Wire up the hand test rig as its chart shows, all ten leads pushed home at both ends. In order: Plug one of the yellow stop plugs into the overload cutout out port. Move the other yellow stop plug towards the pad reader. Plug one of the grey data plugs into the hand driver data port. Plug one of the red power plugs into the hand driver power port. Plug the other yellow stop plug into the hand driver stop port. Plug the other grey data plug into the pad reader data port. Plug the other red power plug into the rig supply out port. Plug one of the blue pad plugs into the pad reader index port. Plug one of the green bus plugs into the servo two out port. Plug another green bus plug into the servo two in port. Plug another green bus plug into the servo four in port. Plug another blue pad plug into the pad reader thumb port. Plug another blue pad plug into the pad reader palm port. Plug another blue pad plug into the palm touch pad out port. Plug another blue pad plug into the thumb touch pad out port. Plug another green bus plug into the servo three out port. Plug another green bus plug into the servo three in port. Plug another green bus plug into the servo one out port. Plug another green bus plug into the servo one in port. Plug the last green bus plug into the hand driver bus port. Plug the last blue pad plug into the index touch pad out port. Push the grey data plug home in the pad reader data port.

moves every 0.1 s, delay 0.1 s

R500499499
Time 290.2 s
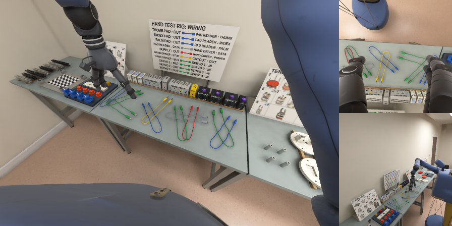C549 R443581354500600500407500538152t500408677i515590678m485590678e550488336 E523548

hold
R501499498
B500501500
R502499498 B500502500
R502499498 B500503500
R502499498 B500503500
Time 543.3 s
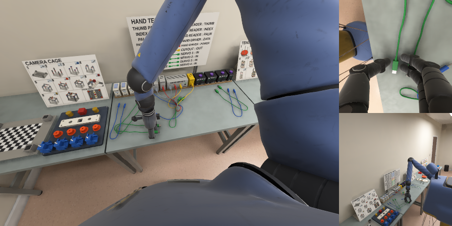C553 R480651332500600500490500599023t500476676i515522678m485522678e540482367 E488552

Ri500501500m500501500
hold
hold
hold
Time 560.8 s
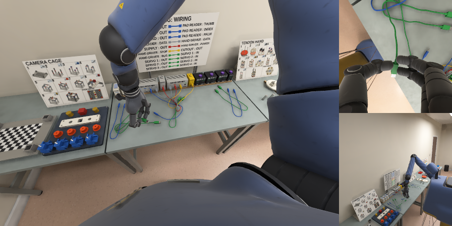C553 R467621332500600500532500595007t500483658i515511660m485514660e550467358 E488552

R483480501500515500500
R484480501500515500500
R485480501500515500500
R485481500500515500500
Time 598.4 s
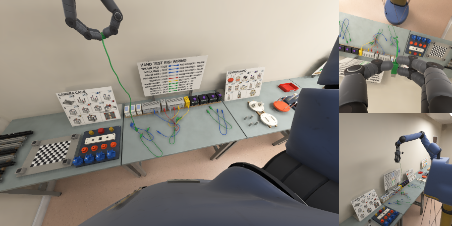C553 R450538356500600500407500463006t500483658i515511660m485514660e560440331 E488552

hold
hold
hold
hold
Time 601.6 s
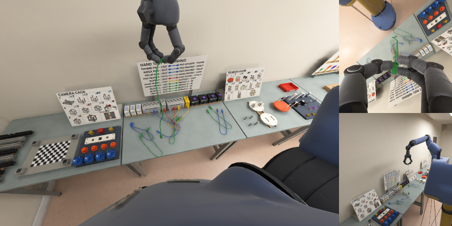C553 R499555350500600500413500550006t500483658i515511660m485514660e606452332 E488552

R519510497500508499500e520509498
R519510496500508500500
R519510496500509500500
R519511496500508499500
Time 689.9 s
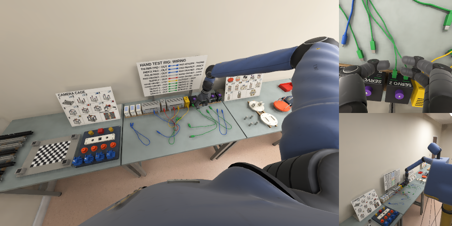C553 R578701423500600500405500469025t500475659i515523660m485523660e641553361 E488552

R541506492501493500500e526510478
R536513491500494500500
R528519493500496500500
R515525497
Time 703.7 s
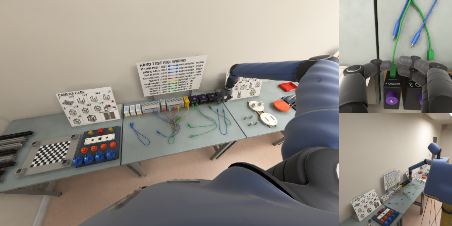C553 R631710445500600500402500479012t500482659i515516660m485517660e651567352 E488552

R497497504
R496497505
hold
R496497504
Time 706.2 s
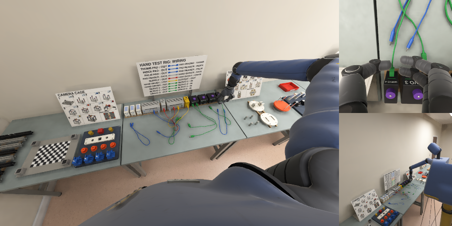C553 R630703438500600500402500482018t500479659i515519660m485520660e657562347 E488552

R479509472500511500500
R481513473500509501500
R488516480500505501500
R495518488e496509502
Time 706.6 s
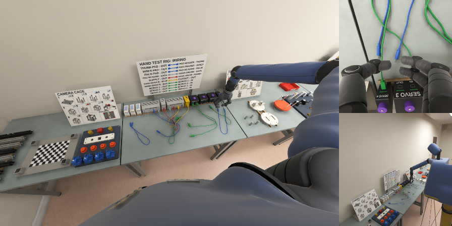C553 R622706427500600501400500497018t500479659i515519660m485520660e662563342 E488552

R498515494
R499509497
R499504498
hold
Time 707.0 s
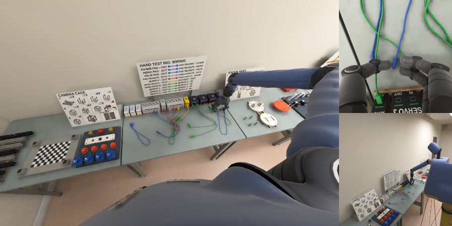C553 R621716424500600500400500498018t500479659i515519660m485520660e661568342 E488552

hold
hold
hold
R500499499
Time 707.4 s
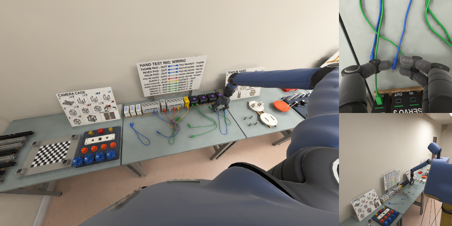C553 R621716424500600501400500498018t500479659i515519660m485520660e661568342 E488552

R500502499
R500503498500501499500
R501503498
R501503498
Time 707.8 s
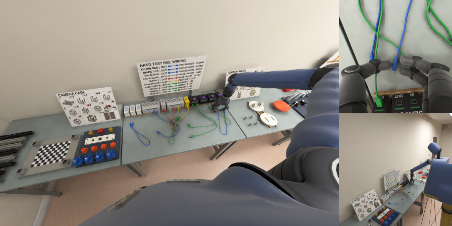C553 R622718424500600501400500499018t500479659i515519660m485520660e661569342 E488552

R500503499
R499503499500500500500
R499503499
R499502499
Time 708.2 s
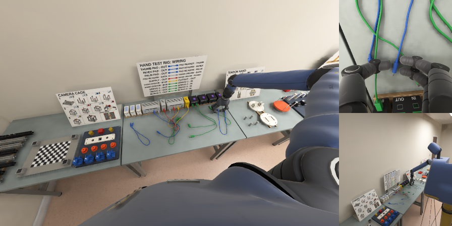C553 R622720424500600500400500499018t500479659i515519660m485520660e660570343 E488552

R499501498
R499501498
R499501498
R499498499i500501501
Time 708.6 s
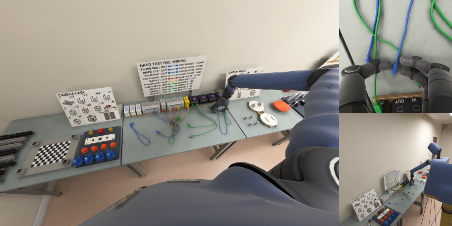C553 R622721424500600500400500499018t500479659i515519659m485520660e660571343 E488552

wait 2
Ri500501501
hold
Ri500501502
Rt500504500i500497501m500496500
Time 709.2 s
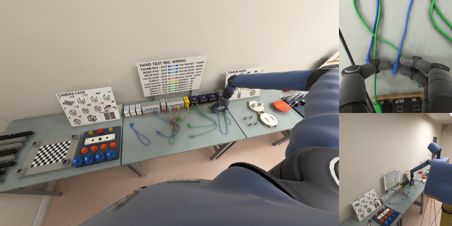C553 R622721424500600500400500499018t500479659i515519660m485520660e660571343 E488552

R500499498t500505500i500496501m500495500
R500499498t500505500i500495500m500495500
Rt500504500i500495500m500495500
Rt500503500i500495500m500495500
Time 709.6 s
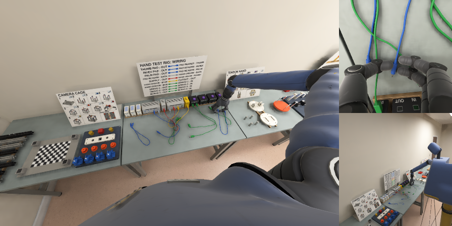C553 R622721424500600500400500499009t500484659i515515660m485515660e660571343 E488552

Rt500503500i500495500m500495500
Rt500501500i500495500m500495500
Rt500499500i500495500m500500499
Rt500502499i500499500m500498499
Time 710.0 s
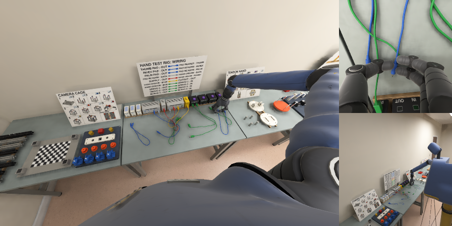C553 R622721424500600500400500499003t500485659i515511660m485511661e660571343 E488552

Rt500504497i500498498m500497498
Rt500505498
hold
Rt500505498i500497499m500496498
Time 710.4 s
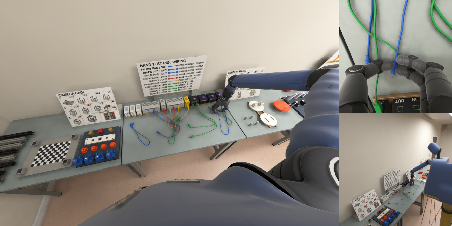C553 R622721424500600500400500499003t500485659i515510660m485511660e660571343 E488552

hold
Rt500505497m500495498
R499497499
R499495499t500506497i500496498
R500493499t500507496i500495498m500494497
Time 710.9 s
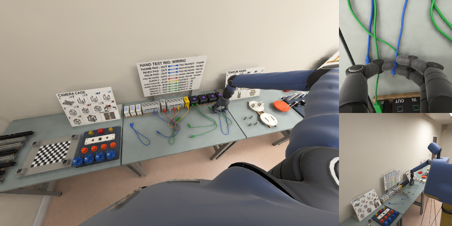C553 R622721424500600500400500499003t500486659i515510660m485511660e660571343 E488552

R500492499
R499490499
R499488499t500508495i500494497m500492496
R500485499
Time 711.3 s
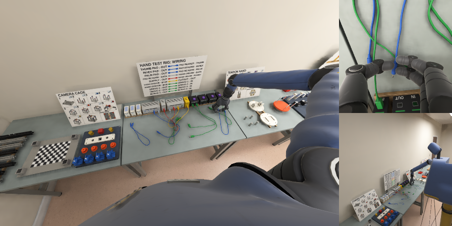C553 R622718424500600501400500499002t500486659i515510660m485511660e661569342 E488552

R500485499
hold
hold
R499498499
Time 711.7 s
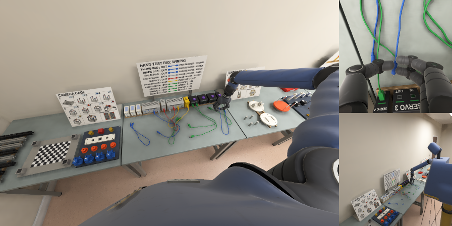C553 R622713424500600501400500499002t500486659i515510660m485511660e662567341 E488552

hold
hold
R500495497
R501490494
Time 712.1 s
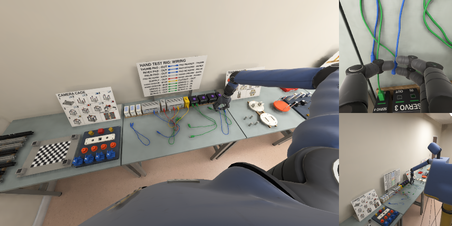C553 R622713423500600500400500499002t500486658i515510660m485511661e663567340 E488552

R502483491
R502476487
R502471484
R503468482e514487484
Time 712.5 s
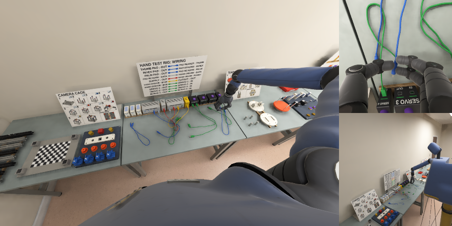C553 R623707420500600501400500499002t500486658i515510660m485511661e666565336 E488552

R502467480501499500500
R501468478502498500500
R501468478503498501500
R499470477503497501500e518491471
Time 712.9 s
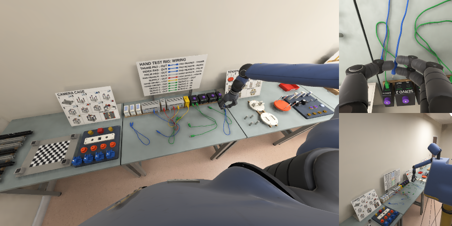C553 R624691412500600503400500497002t500486658i515510660m485511661e675557326 E488552

R500471476504497500500
R500471477505497501500
R500471476505497501500
R500469477505497501500
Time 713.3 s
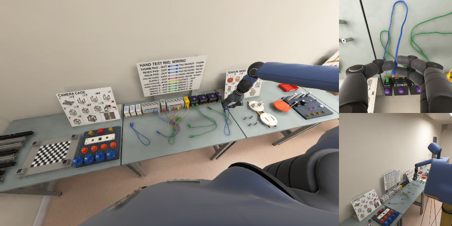C553 R624680403499599510400500493002t500486658i515510660m485511661e684556311 E488552

R499468478505496501500
R499468478505496501500
R499470477504497501500
R499471478505497501500
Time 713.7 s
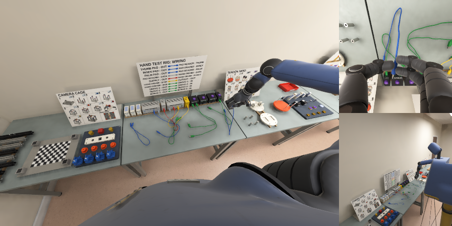C553 R624667393497598519401499487002t500486658i515510660m485511661e691555295 E488552

R499471478505497500500
R500471477505497500500
R499470478505497501500
R498469479504497501500
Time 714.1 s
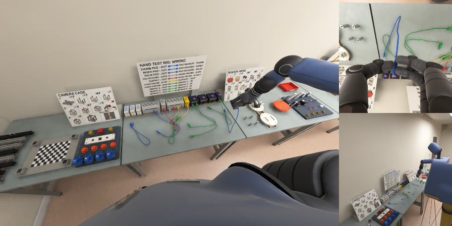C553 R624654384496596527401500483002t500486658i515510660m485511661e695556279 E488552

R497468480504498501500
R497468481504498501500e504508468
R497467483504499501500
R497466485504500501500
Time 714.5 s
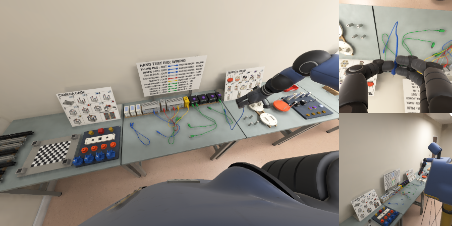C552 R624641376493594533402500479002t500486658i515510660m485511661e698558265 E488552

R496466486503500501500
R496466486503500501500e501494478
R496465486504500501500e501488476
R496465486504500501500e501485476
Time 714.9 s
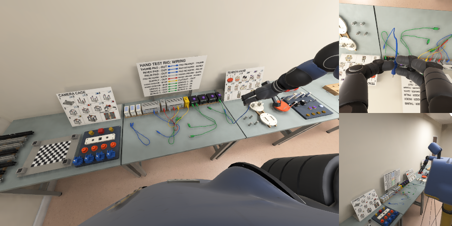C553 R623627370492592539402500479002t500486658i515510660m485511661e698559256 E488552

R497466488e501486481
R497464492502500500500
R498465496
R498465497
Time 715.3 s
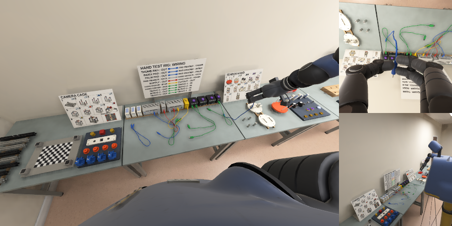C552 R622617366491589544402500479002t500486658i515510660m485511661e699558250 E488552

R498463499
R499463500500500500500
R499462499e498459486
R500463498e497461485
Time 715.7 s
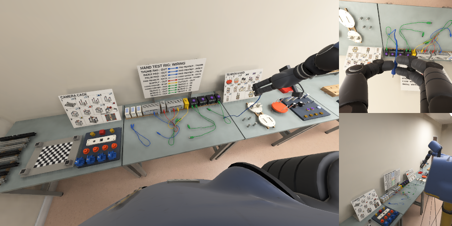C552 R622601365491589544402500480002t500486658i515510660m485511661e699554252 E488552

R500453499500499500500e496461489
R498441500e496452492
R496442500e496451493
R495455500e496460493
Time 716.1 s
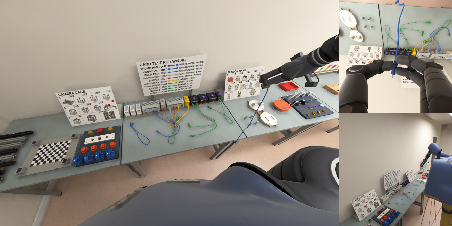C552 R623587365491589544402500480002t500486658i515510660m485511661e698539251 E488552

hold
hold
R499497499
hold
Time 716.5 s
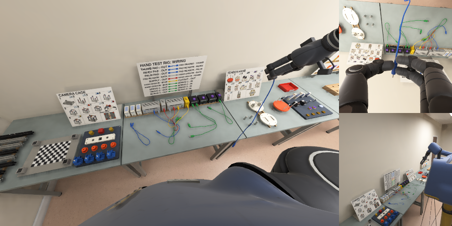C552 R622579365491589544402500479002t500486658i515510660m485511661e698533252 E488552

hold
hold
hold
hold
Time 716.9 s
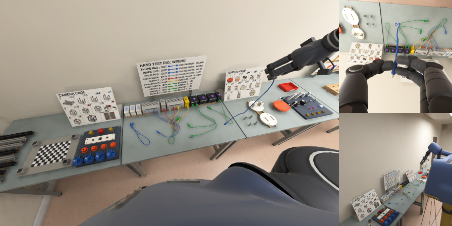C552 R622579365491589544402500479002t500486658i515510660m485511661e697534251 E488552

hold
hold
R499498499
hold
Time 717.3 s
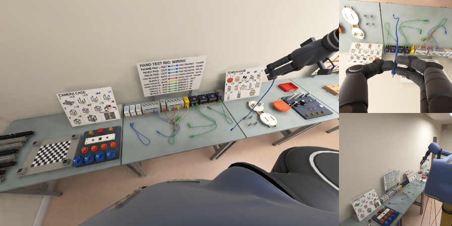C552 R622579365491589544402500479002t500486658i515510660m485511661e697534251 E488552

hold
hold
hold
hold
